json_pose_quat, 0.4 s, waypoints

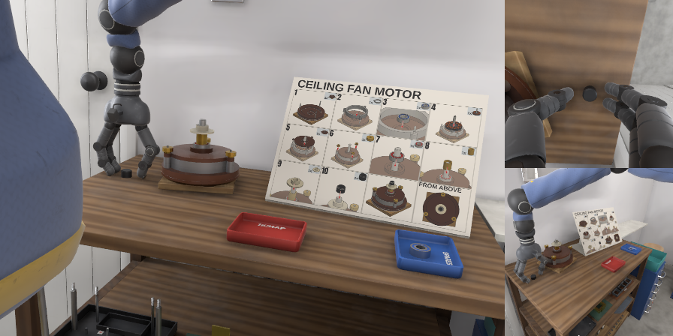R 811 168 22, 0 0 -100, -5 100 0, 53, tips 0 -38 176, 15 37 178, -15 37 178. Base. Camera -189 -428 350, 93 26 -26, 29 -96 7
{"arm": {"position": [0.811, 0.168, 0.022], "rotation": [0.001, 0.023, -1.000, -0.002], "gripper": 0.053, "thumb": [0.000, -0.038, 0.176], "index": [0.015, 0.037, 0.178], "middle": [-0.015, 0.037, 0.178]}, "base": [0.000, 0.000, 0.000]}

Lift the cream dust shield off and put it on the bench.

{"arm": {"position": [0.831, 0.089, 0.156], "gripper": 0.071, "thumb": [0.000, -0.048, 0.176], "index": [0.015, 0.046, 0.178], "middle": [-0.015, 0.047, 0.178]}}
